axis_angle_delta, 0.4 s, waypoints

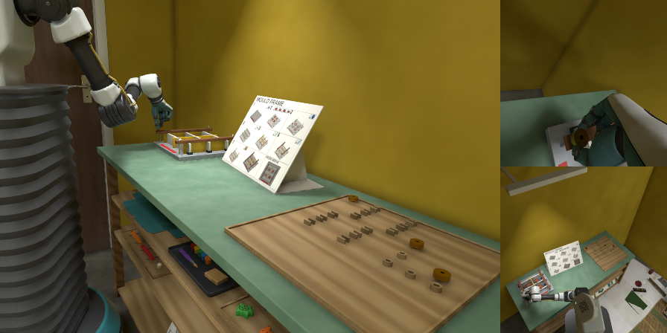R 509 -365 876, 1 1 -100, 96 -29 0, 10, tips 14 29 124, 18 65 126, 7 45 63, -10 43 56, -22 42 51. Base. Camera -1021 -608 1126, 96 -11 -27, -10 -99 5

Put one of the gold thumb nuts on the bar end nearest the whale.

position: 0.0 0.1 -0.1; rotation: 0.00 0.01 -1.00 52.6; gripper: 0.0; thumb: 1.0 3.0 -1.2; index: 0.2 -3.0 -1.3; middle: 0.0 0.0 0.0; ring: 0.0 0.0 0.0; little: 0.1 -0.1 0.1
base: 0.0 0.0 0.0
